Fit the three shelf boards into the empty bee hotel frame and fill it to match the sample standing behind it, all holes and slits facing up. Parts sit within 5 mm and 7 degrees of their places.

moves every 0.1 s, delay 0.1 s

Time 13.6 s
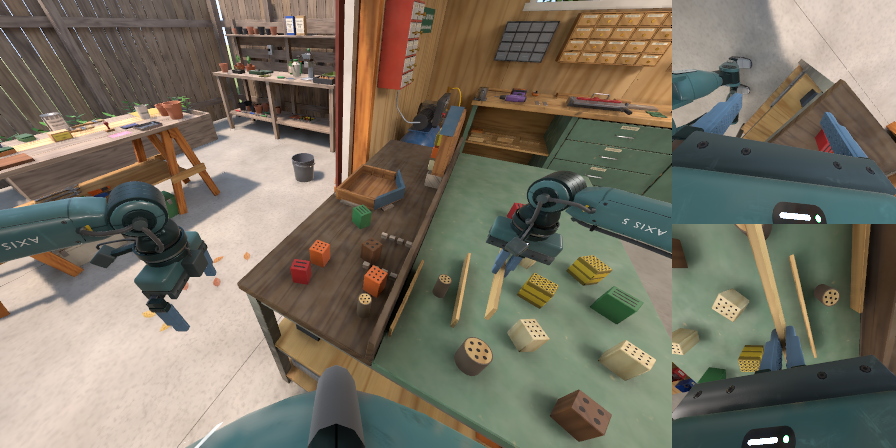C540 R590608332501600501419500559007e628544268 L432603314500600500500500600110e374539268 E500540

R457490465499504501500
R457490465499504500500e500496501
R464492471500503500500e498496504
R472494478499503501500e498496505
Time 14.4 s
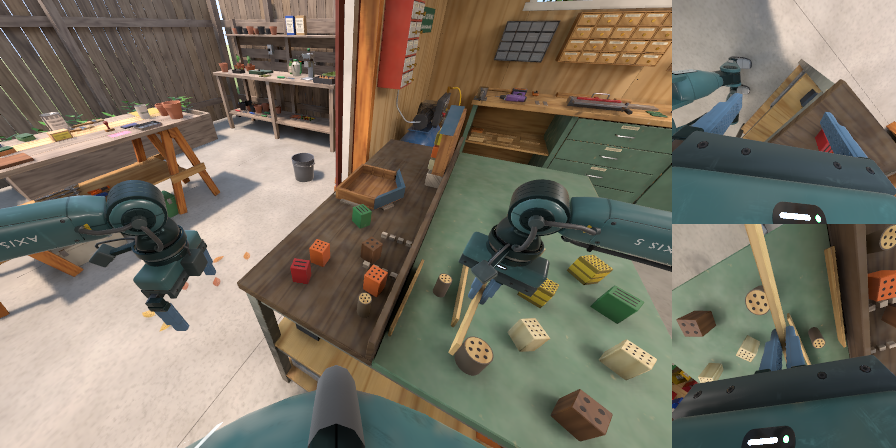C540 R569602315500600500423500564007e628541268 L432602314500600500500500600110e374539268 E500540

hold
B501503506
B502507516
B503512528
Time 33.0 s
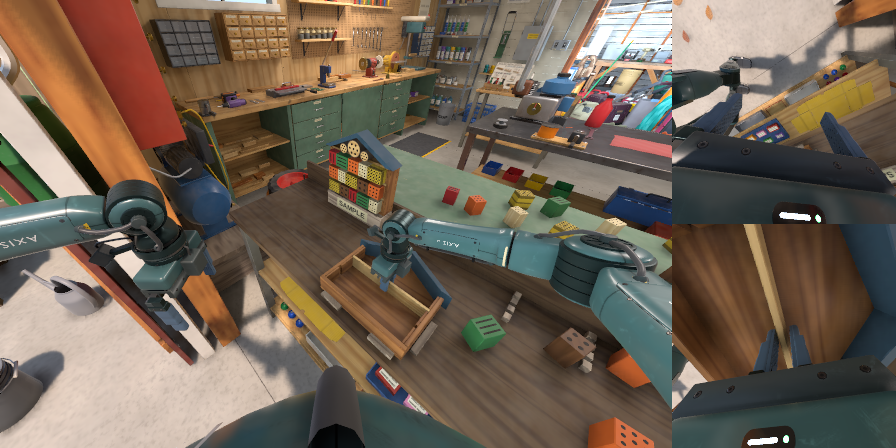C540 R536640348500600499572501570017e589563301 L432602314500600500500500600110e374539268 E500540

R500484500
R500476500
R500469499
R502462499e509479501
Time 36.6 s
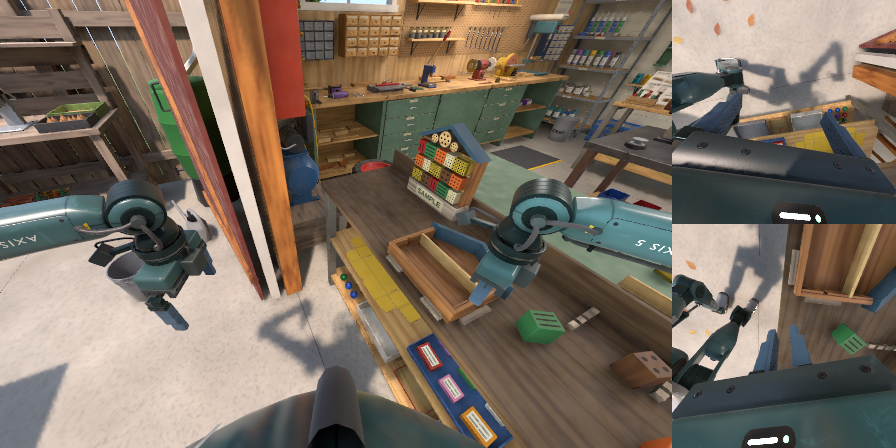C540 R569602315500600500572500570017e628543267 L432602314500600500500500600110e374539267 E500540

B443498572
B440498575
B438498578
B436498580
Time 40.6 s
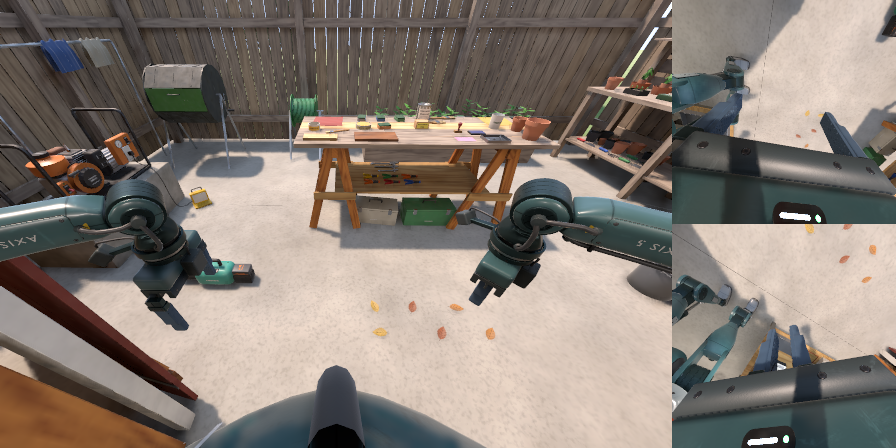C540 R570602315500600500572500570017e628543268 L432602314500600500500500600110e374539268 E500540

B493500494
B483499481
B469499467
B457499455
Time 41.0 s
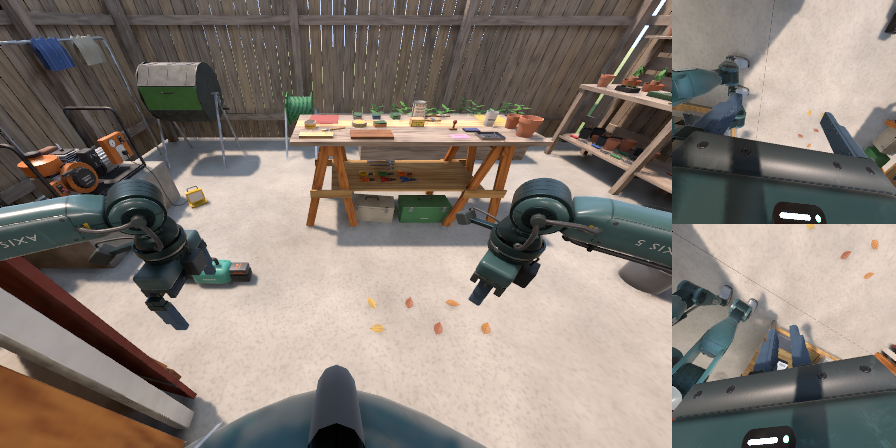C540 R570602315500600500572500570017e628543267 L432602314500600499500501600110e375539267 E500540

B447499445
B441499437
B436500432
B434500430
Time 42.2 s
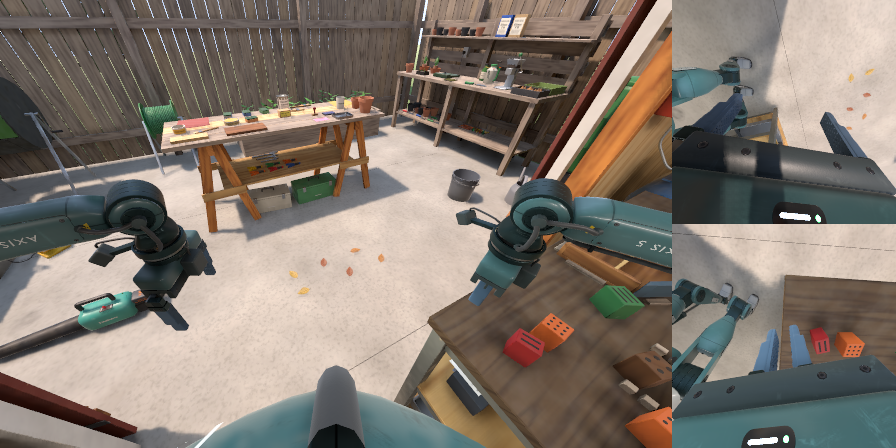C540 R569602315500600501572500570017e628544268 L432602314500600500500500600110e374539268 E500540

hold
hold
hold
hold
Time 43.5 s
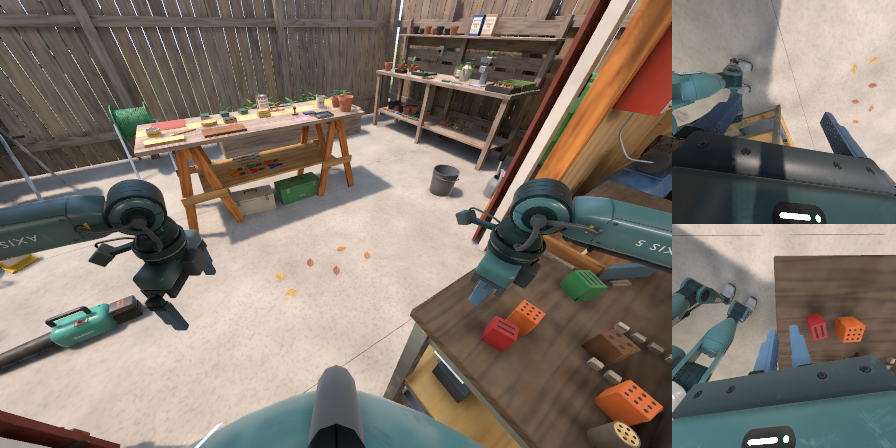C540 R569602315500600500572500570017e630543265 L432602314500600500500500600110e376539270 E500540

B496478439
B496476433
B496474427
B495473423
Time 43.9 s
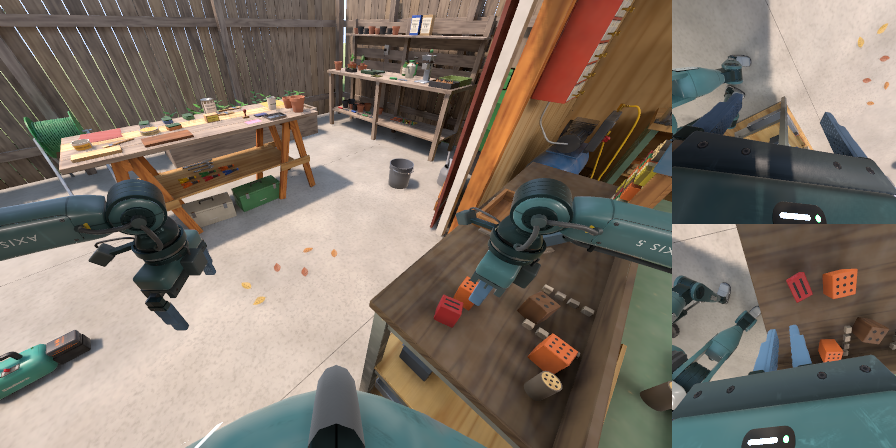C540 R570602315500600500572500570017e631543264 L432602314500600500500500600110e377539271 E500540

B494471419
B494470416
B494470416
B494470415
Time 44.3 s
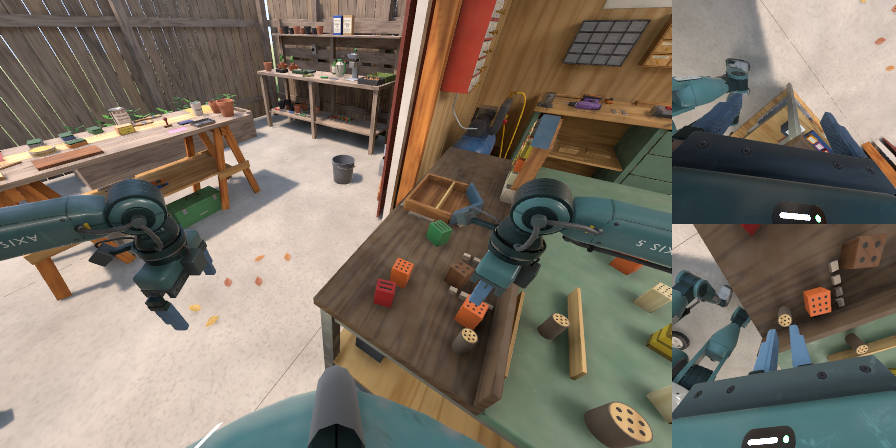C540 R569602315500600500572500570017e631543263 L432602314500600499500501600110e377539272 E500540

B495471417
B495471418
B495472421
B495473425
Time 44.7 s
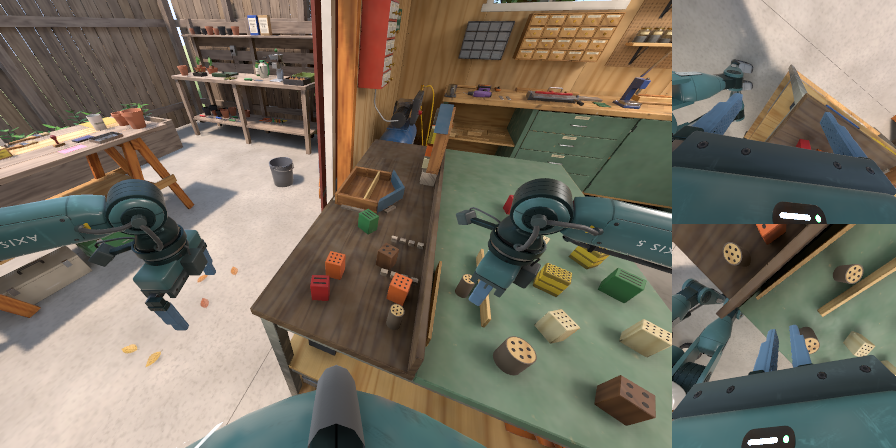C540 R569602315500600500572500570017e631543263 L432602314500600499500501600110e377539271 E500540

B496475431
B496477436
B497480443
B497482449
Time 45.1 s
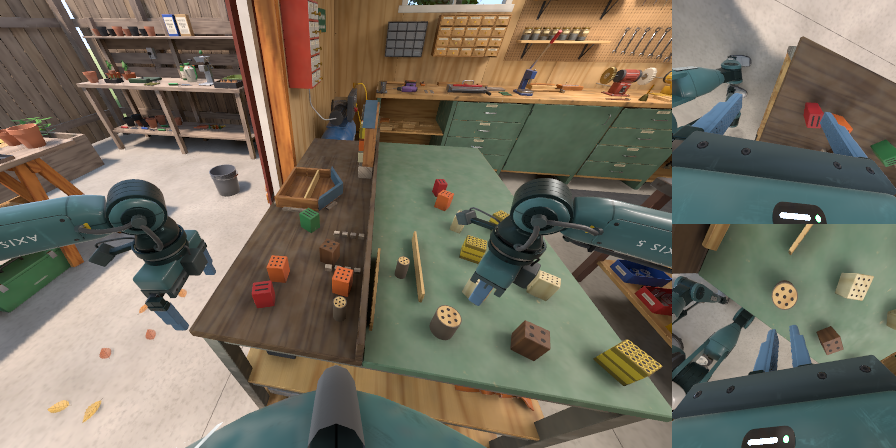C540 R569602315500600500572500570017e630543265 L432602314500600499500501600110e376539270 E500540

B498485458
B498488467
B499491476
B499495485
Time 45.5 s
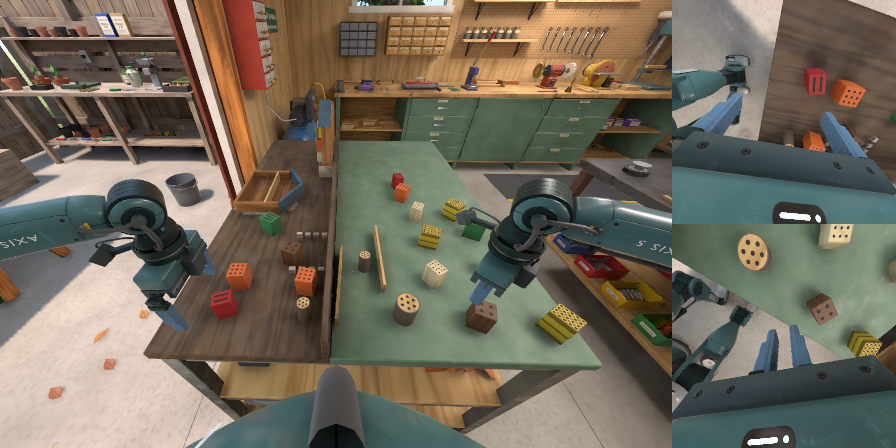C540 R569602315500600500572500570017e629543267 L432602314500600500500500600110e375539269 E500540

hold
hold
hold
hold
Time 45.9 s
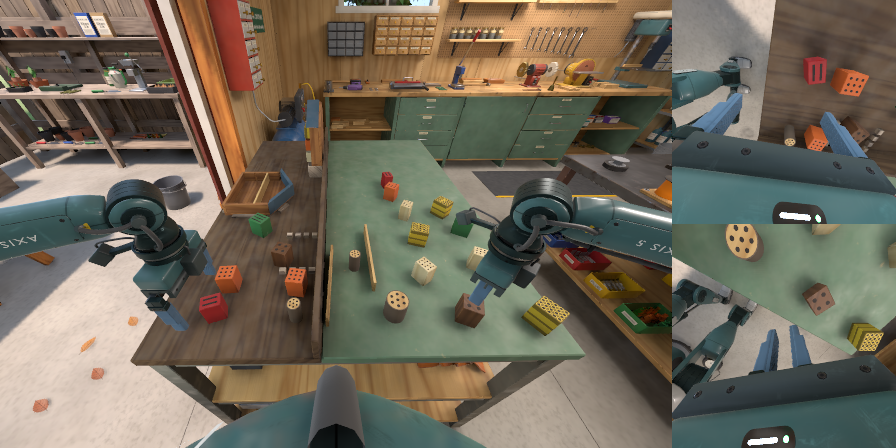C540 R570602315500600500572500570017e628543268 L432602314500600500500500600110e374539268 E500540

hold
R491503513501504501507
R482506527502509501500
R475509538503513501500
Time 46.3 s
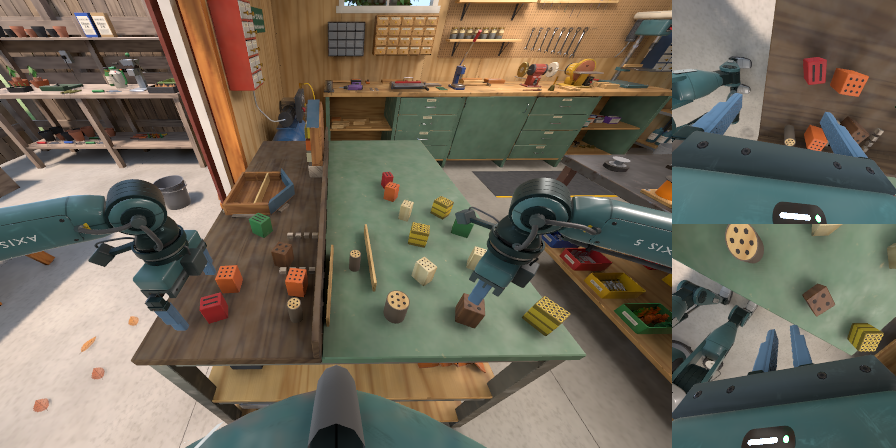C540 R567603318499600501574500567024e625544273 L432602314500600500500500600110e374539268 E500540

R472510543504514502500
R470510546505515502500
R469510547505516502500
R469510547505516502500
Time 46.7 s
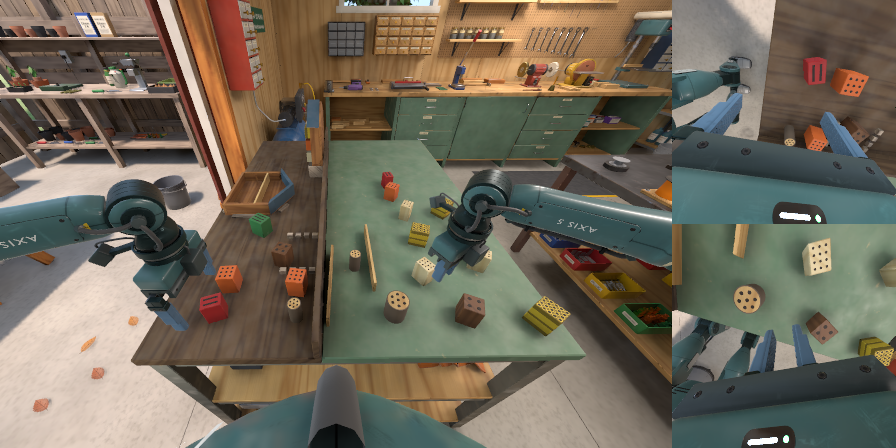C540 R555607336498600507587498550024e613548288 L432602314500600500500500600110e374539268 E500540

R470510546505515502500
R470510546505515502500e462504529
R470510546505516502500
R470509547505516502500
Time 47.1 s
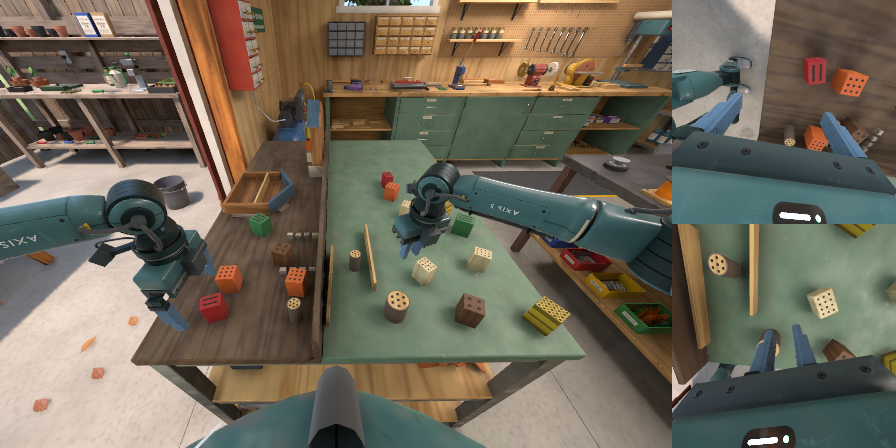C540 R542611355498599513596498529024e597550300 L432602314500600500500500600110e374539268 E500540

R471510545504515502500
R474510541505515501500
R479511534505515501500
R485517525
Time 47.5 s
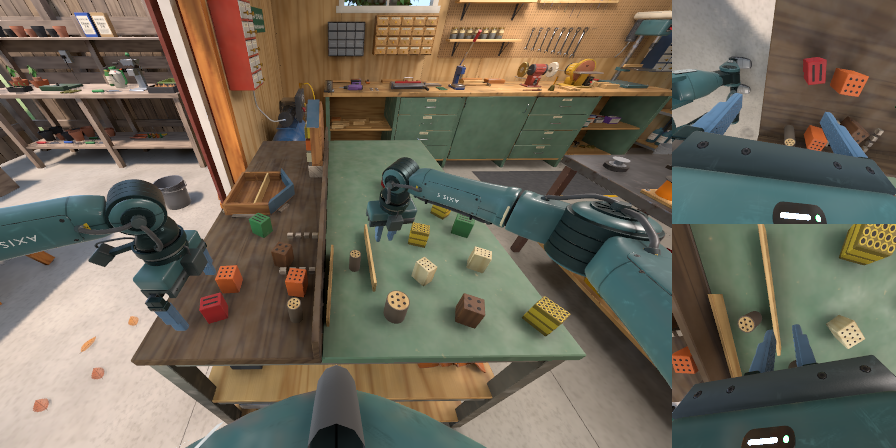C540 R531616373499598519600499507024e579553307 L432602314500600500500500600110e374539268 E500540

R490525517502503501500
R495530510
R498528504
R500517501
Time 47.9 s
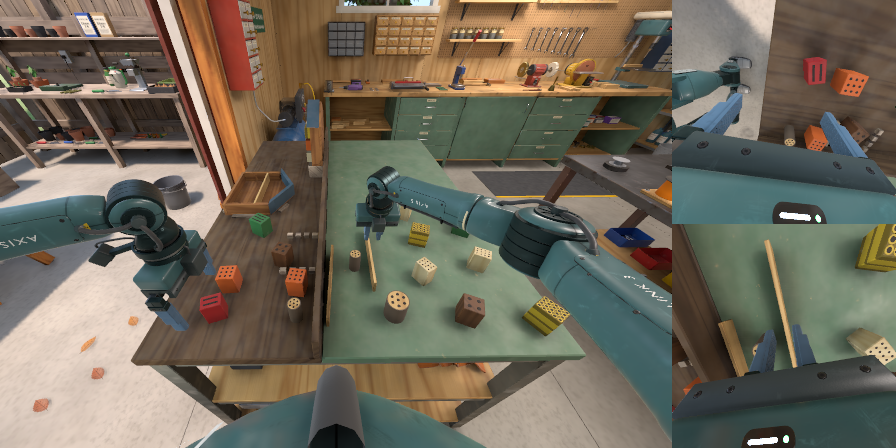C540 R527626379499598521600500502024e570559308 L432602314500600500500500600110e374539268 E500540

hold
R500500500500500500500
hold
R500502500
R500512500
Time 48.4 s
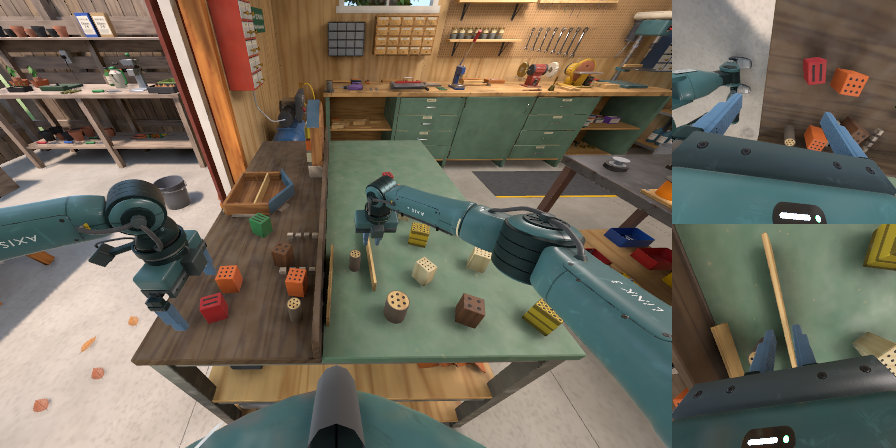C540 R527629379499598521600500502024e570559308 L432602314500600500500500600110e374539268 E500540

R500523500500501500500
R500527500
R501525500500501500500
R500519500
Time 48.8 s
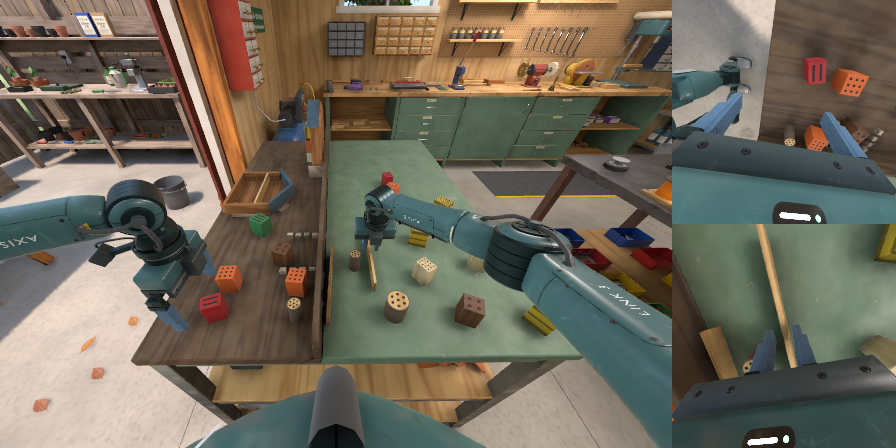C540 R527637379500598521600500501024e566564307 L432602314500600500500500600110e374539268 E500540

R500513500
R500506500
hold
hold
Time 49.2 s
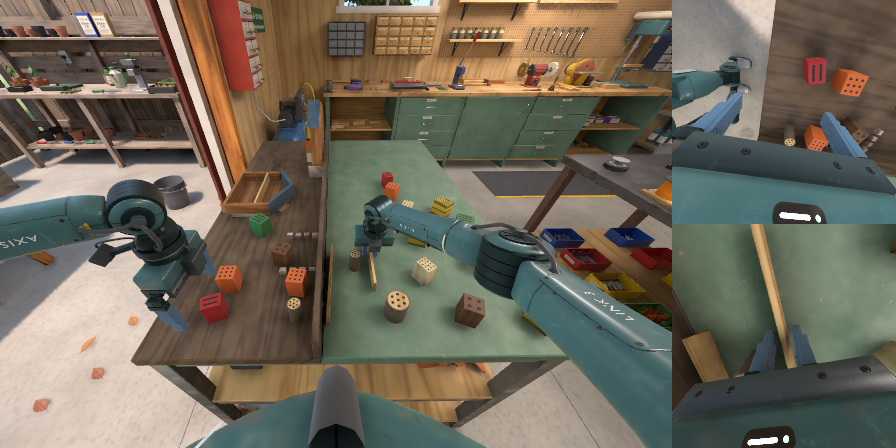C540 R527642379500598521600500500024e565566306 L432602314500600500500500600110e374539268 E500540

R500500500500500500476
hold
hold
hold
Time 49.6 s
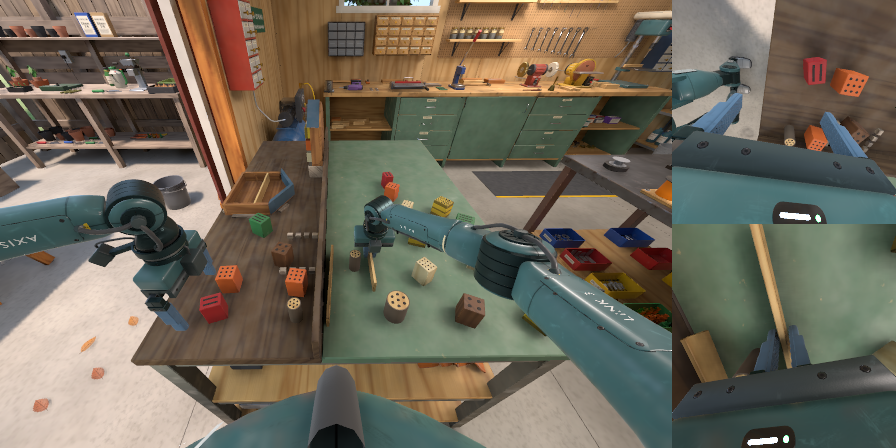C540 R527642379500598521600500500008e565566306 L432602314500600500500500600110e374539268 E500540

hold
hold
R500499500
R500492500
R500483501
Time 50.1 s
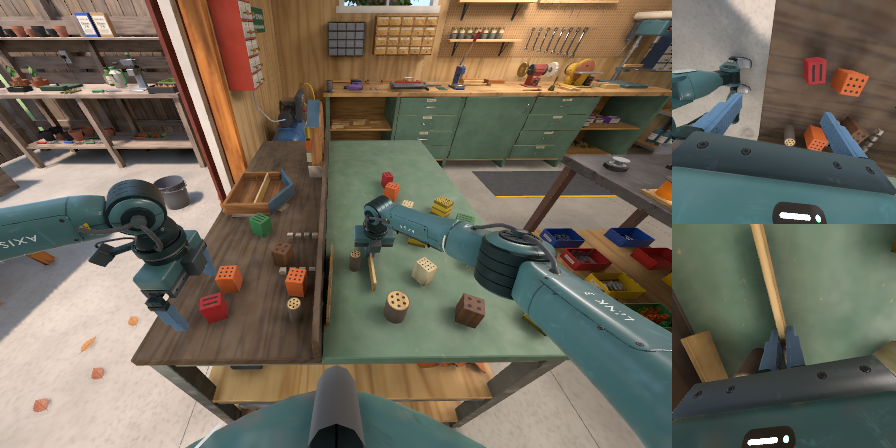C540 R527641379500598521600500500007e565565307 L432602314500600500500500600110e374539268 E500540

R500472500
R500464500
R501459500
R501458498
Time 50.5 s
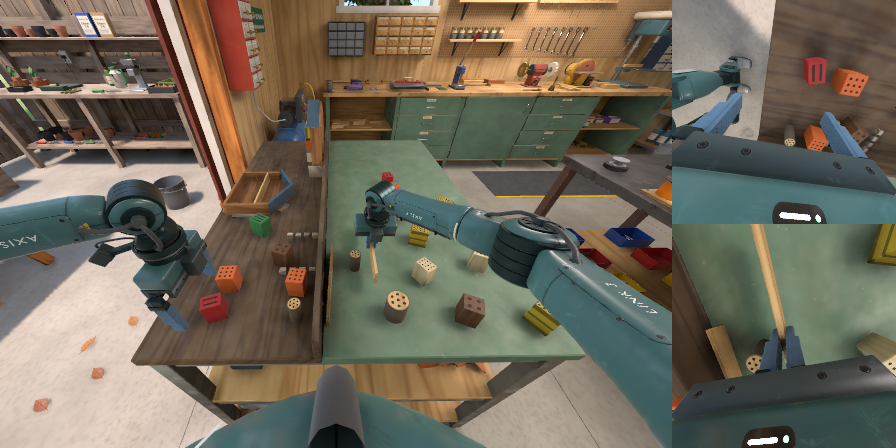C540 R527627379500598521600500500007e570559308 L432602314500600500500500600110e374539268 E500540

R505460492499499500500
R511466484499497499500
R518476473497492499500
R523485464496487499500
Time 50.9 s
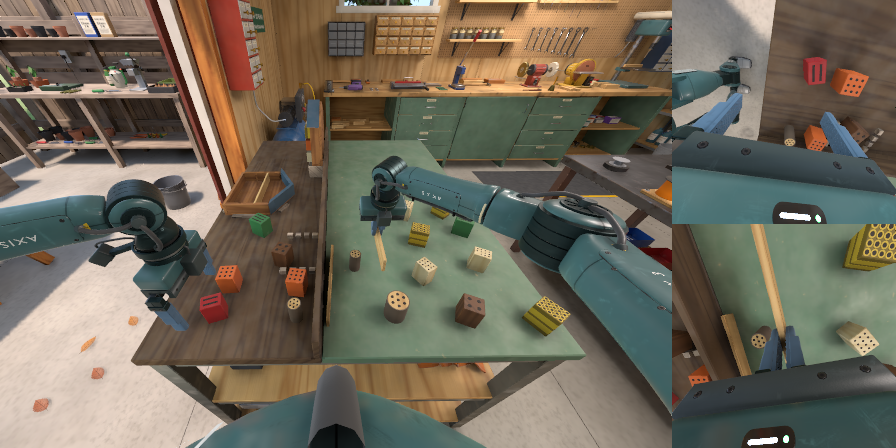C540 R531613373500598520600499506007e582552307 L432602314500600500500500600110e374539268 E500540

R527490458495486498500
R529492455495486498500
R530493454495486498500
R530493455495486499500
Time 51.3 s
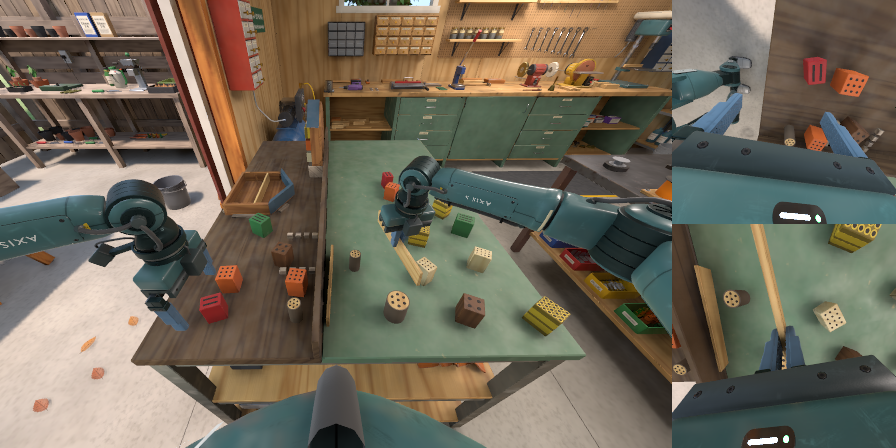C540 R543609355499599514597498526007e600550298 L432602314500600500500500600110e374539268 E500540

R529493455495486499500
R529493455495485498500
R529493455495485498500
R529493455495486498500
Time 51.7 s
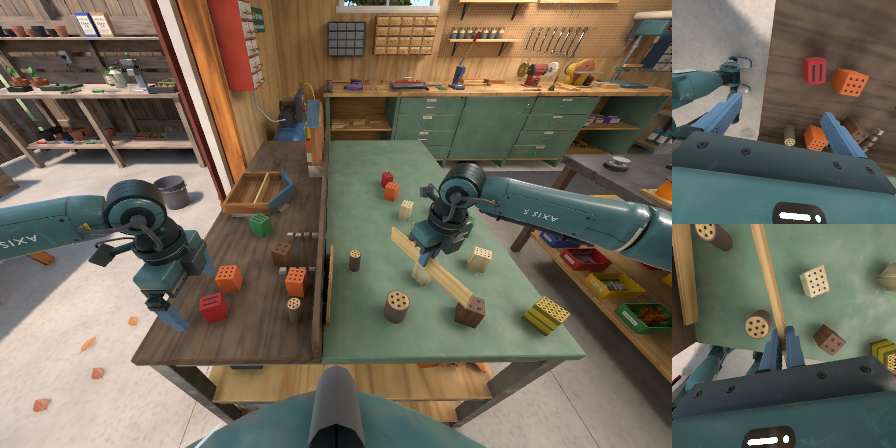C540 R555605336498600508589498545007e615547286 L432602314500600500500500600110e374539268 E500540

R530493454495486498500
R529493456495487499500
R524494463496489499500
R518496472497491499500
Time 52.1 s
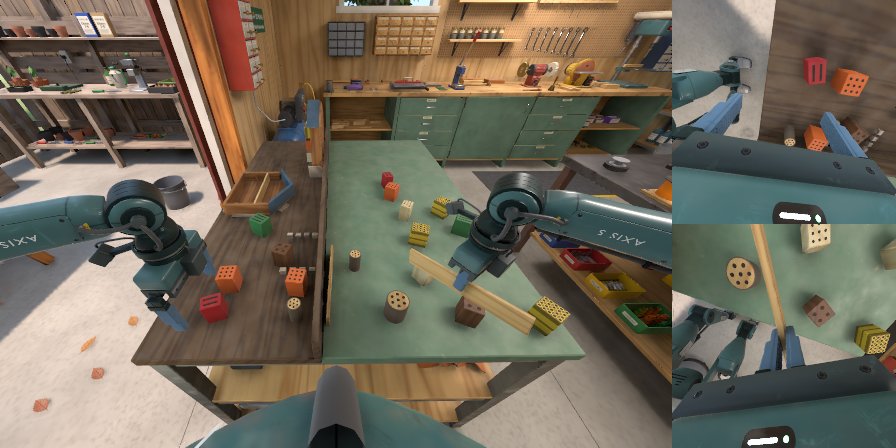C540 R567602319499600502579499561007e626545271 L432602314500600500500500600110e374539268 E500540

R510498485
R503500495498498500500
hold
hold
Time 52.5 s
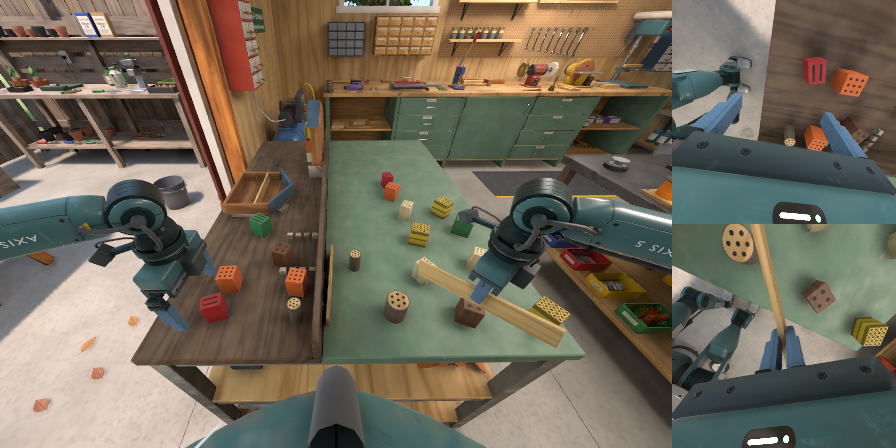C540 R569602315500600500576500565007e628545268 L432602314500600500500500600110e374539268 E500540

R501500500 L511502506500493500460
L522505513501485501460
L528507517501481501460
L529507517501481501460
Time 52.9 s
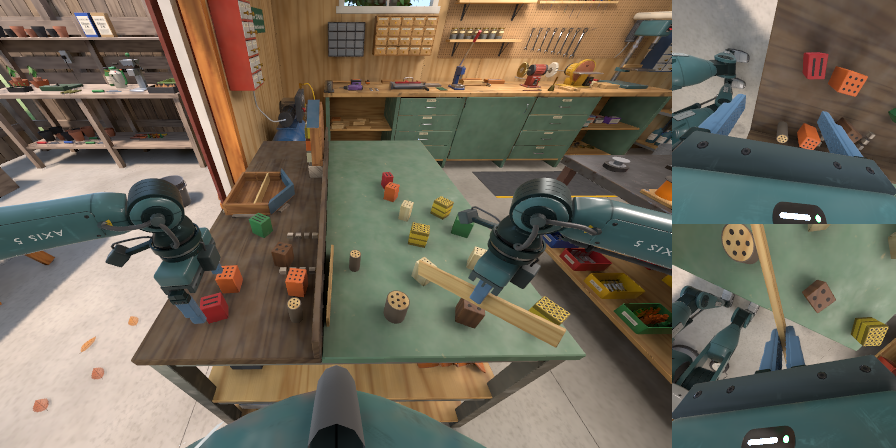C540 R570602315500600500576500565007e628545267 L439604319499600500483499598092e379539276 E500540

L528506516501481501460
L528505516502481501460
L529506517502481501460
L529507517502481501460
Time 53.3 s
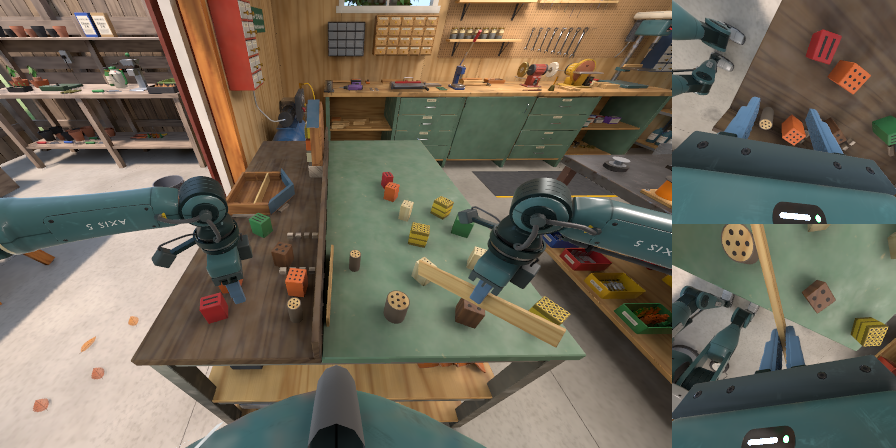C540 R570602315500600500576500565007e628545268 L451607326497600502456497590056e389541288 E500540

L528506517501481501467
L529506517501480501500e529501523
Re500497500 L529506516502481501500
L528506516502481501500
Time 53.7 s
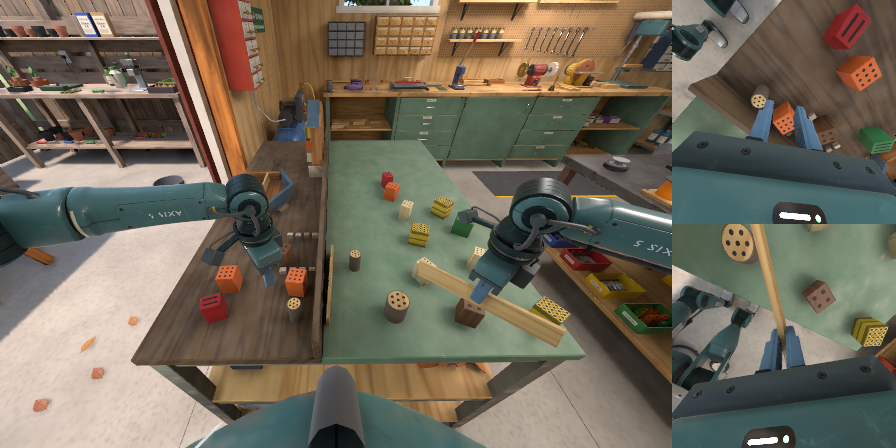C540 R570602315500600500576500565007e628545268 L463609333494600502433495574023e401542298 E500540

L528506517501481501500
L529507517501480501500
L529506517502480501500
L529506516502481501500
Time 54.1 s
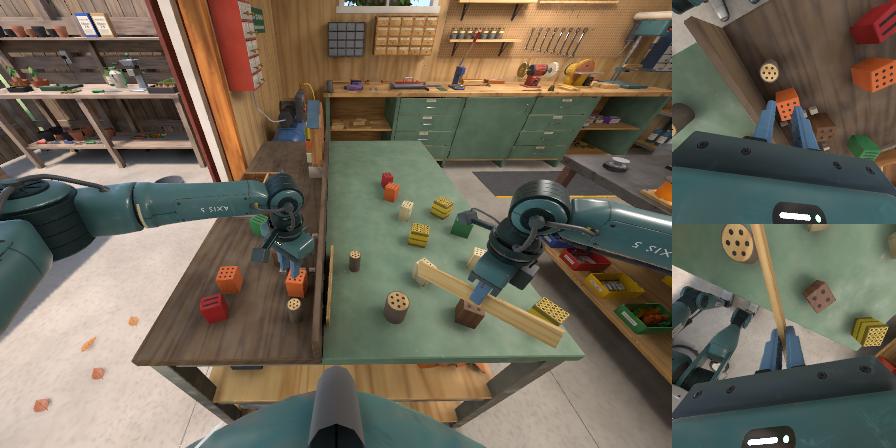C540 R570603315500600500576500565007e628545268 L475613340492600502415492552023e415545305 E500540

L528506516502481501500
L528506516502481501500
L529506516502481501500
L528506516501481501500
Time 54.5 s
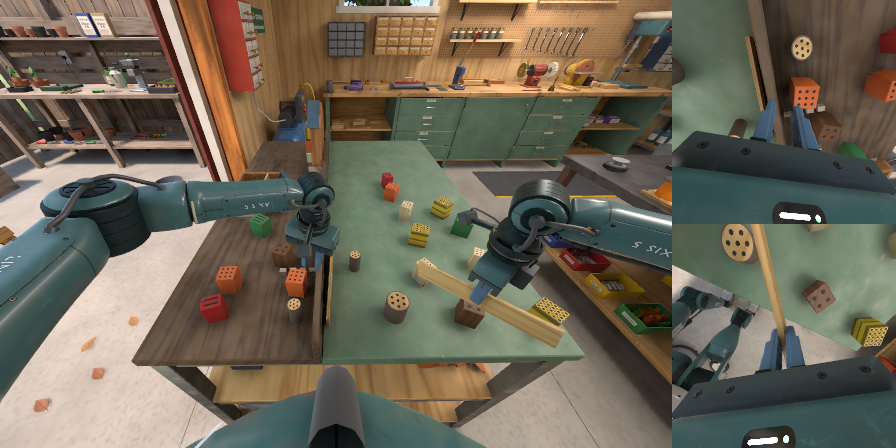C540 R570602315500600500576500565007e628545268 L487615347489599501404489526023e430547309 E500540

L524506514501482501500
L519507511501484501500
L514513507501490500500
L510519505501496500500
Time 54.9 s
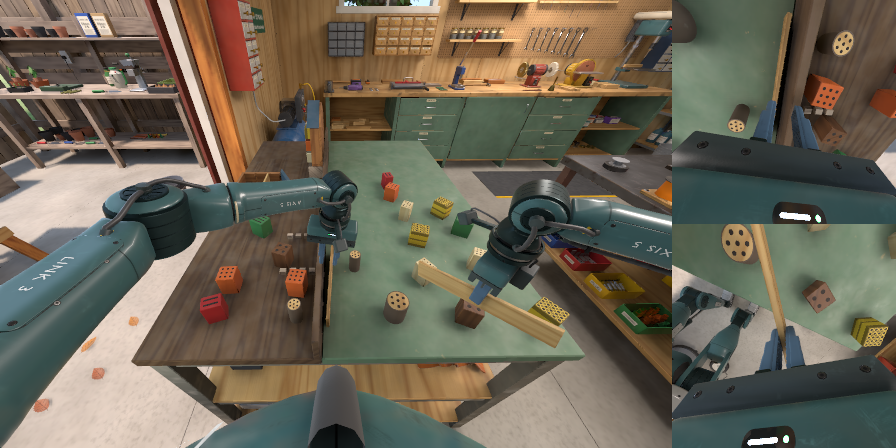C540 R570602315500600500576500565007e628545268 L495619352488599499401488504023e442550310 E500540

L505515503
L502506502
hold
hold
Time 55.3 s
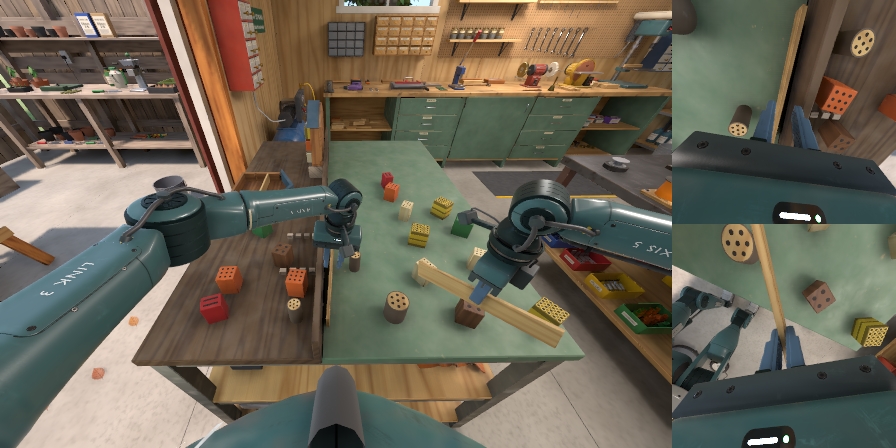C540 R570602315500600500576500565007e628545268 L496623353488599500401488503023e445552310 E500540

L500491500500500500505
L499483500500500502500
L498486502501500506500
L497497503501500509500
L498509502500500507500
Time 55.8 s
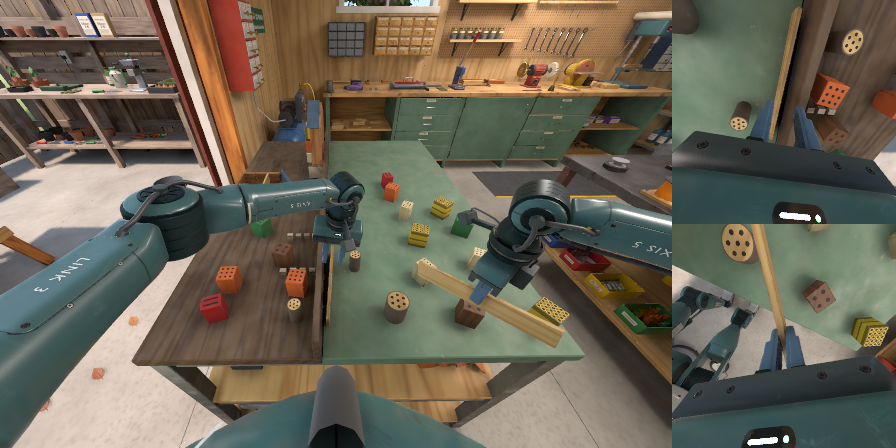C540 R570602315500600500576500565007e628545268 L496618354482598501402482503028e448549310 E500540

L499515501
L500512499500500501500
hold
L500500500
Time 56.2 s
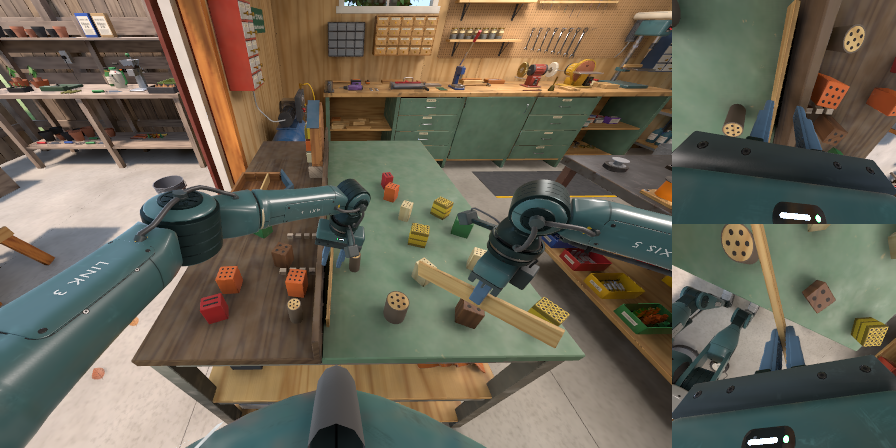C540 R570602315500600500576500565007e628545268 L495623354478597500403478503028e450551309 E500540

hold
hold
hold
L500492500501500500495
L500484500502500499500
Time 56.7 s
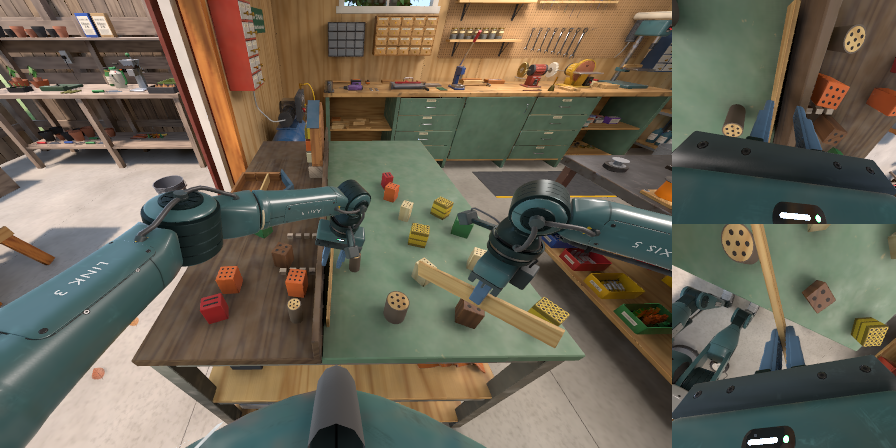C540 R570602315500600500576500565007e628545268 L495622354478597501403478503028e450551310 E500540

L499486501506501496500
L498494501511502494500
L498499500513502493500
L499503500512502493500
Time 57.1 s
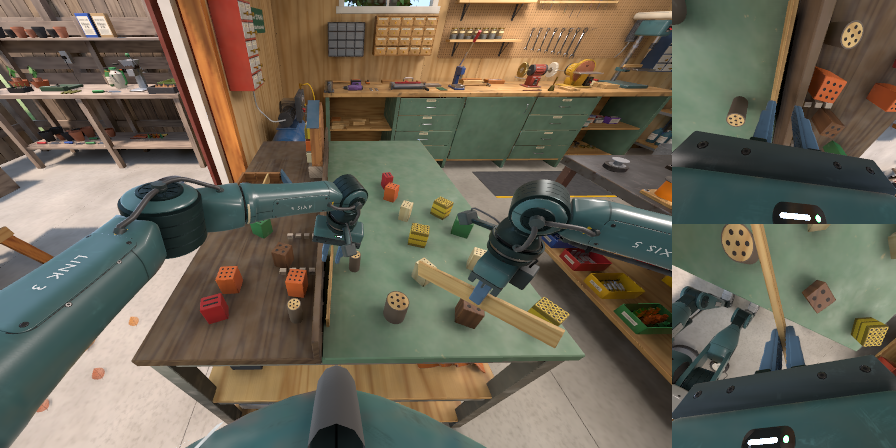C540 R570602315500600500576500565007e628545268 L495618354483598512401483503023e440548310 E500540

L500510500507501496500
L500516500
L500512499
L500505500
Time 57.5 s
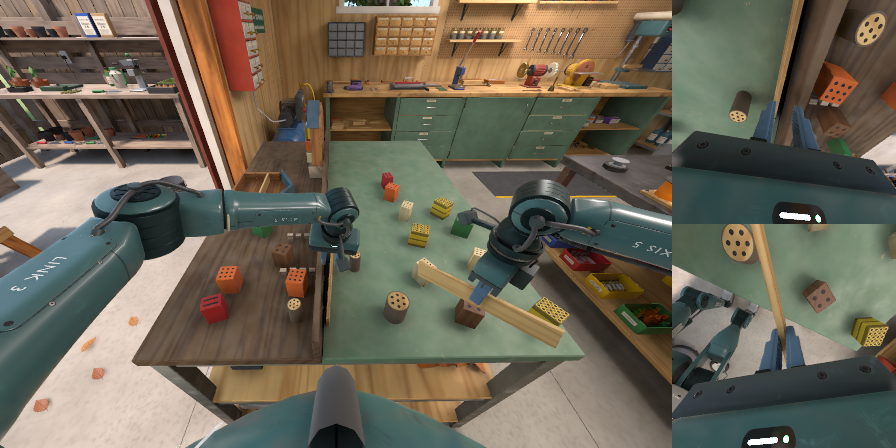C540 R570602315500600500576500565007e628545268 L495622354488597521401487503023e437550310 E500540

hold
L500500500
L500498500500500500505
L500491500
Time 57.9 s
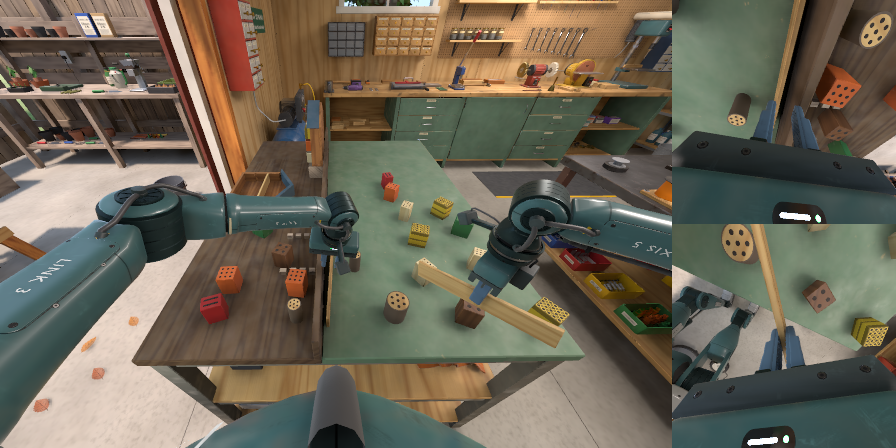C540 R570602315500600500576500565007e628545268 L495623354488597521401487503023e437550310 E500540

L500484500500500501500
L501487500500500506500
L503496500501500510500
L503509499
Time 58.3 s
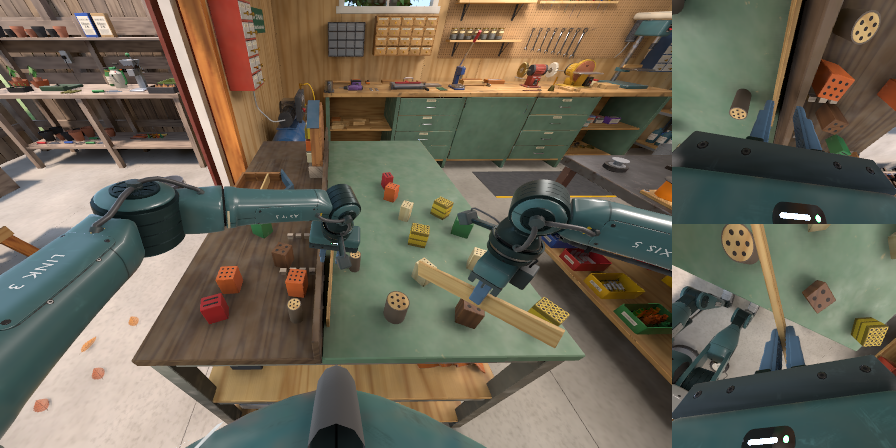C540 R570602315500600500576500565007e628545268 L495618354483596521402482503028e441547310 E500540

L501515500500500503500
L499512500
L500505500
R500500500
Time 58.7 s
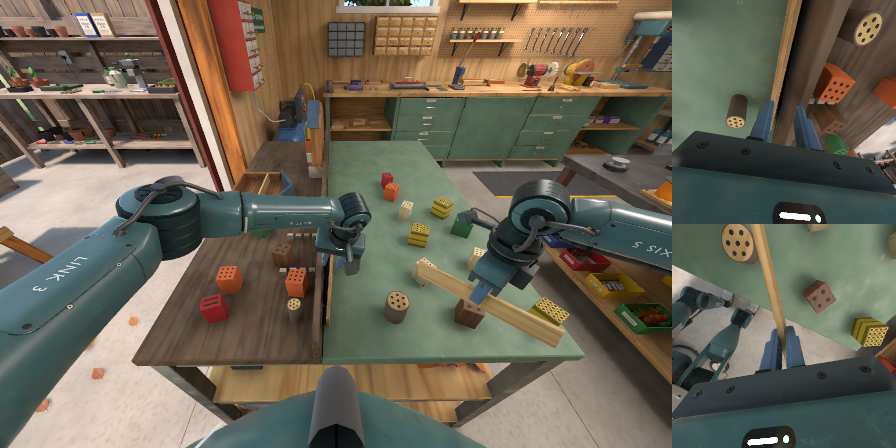C540 R570602315500600500576500565007e628545268 L495622354478595521403477503028e443549310 E500540

hold
L500498500500501500495
L500491500500502500500
L500484501499504500500
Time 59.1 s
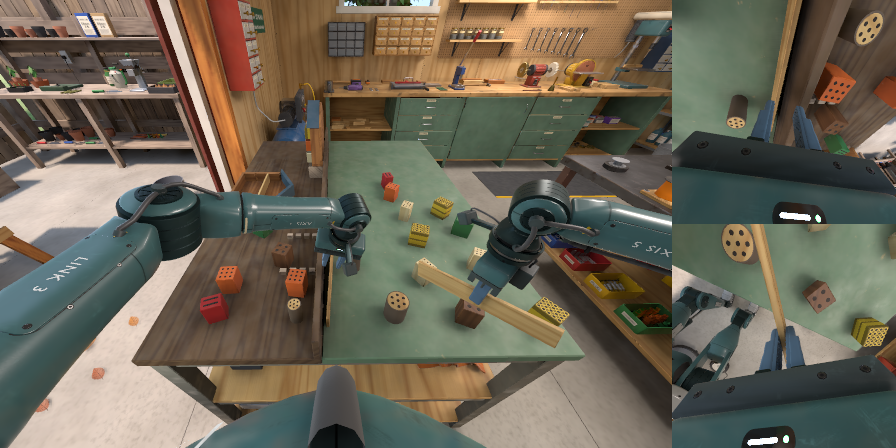C540 R569603315500600500576500565007e628545268 L495621354479595522403477504023e443549310 E500540

L500487501498510501500
L500495500498515502500
L500500500497518502500
L500500501497518502500
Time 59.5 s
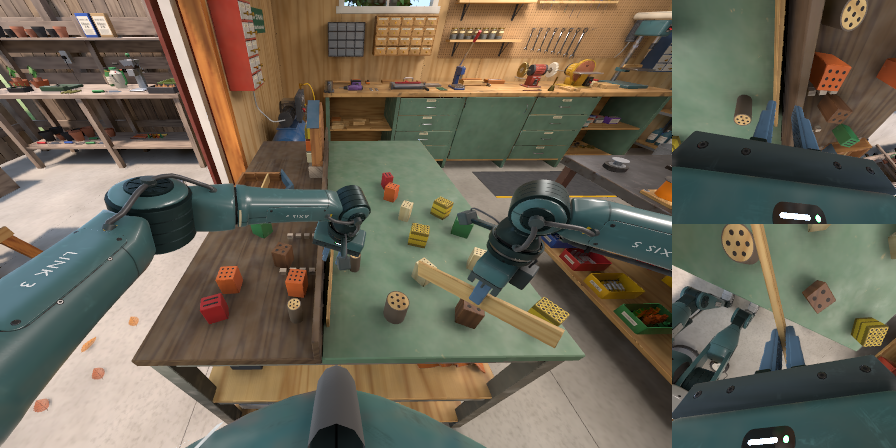C540 R569603315500600500576500565007e628545268 L496618354481596522406476523023e441546310 E500540

L500500501497518502500
L500500500497518502500
L500500500497518502500
L501500500497518502500
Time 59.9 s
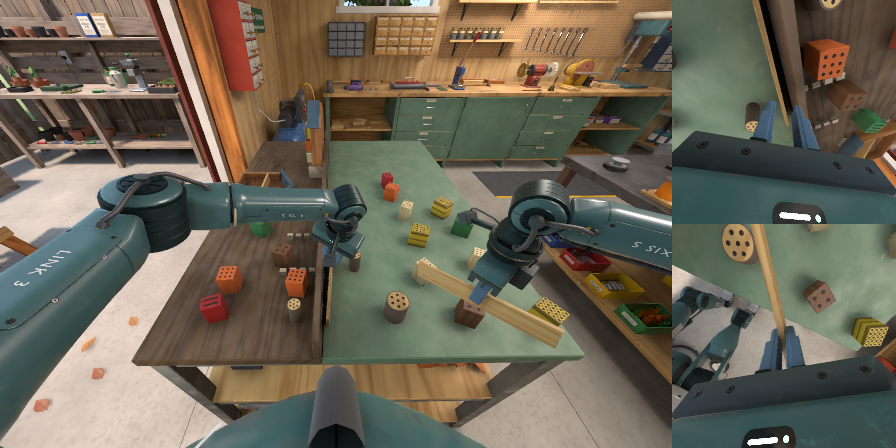C540 R569602315500600500576500565007e628545268 L496618354484596523416475548023e440546310 E500540

L500500500497518502500
L500500500497518502500
L500500501497518502500
L501500500497518502500
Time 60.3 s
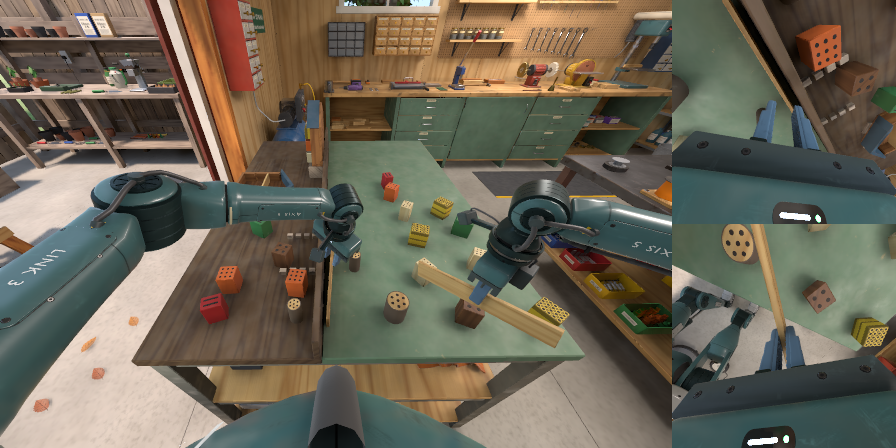C540 R569602315500600500576500565007e628545268 L496618354487597522433475570023e438545310 E500540

L500500500497517502500
L500499500497518502500
L500499500497518502500
L501500500497518502500
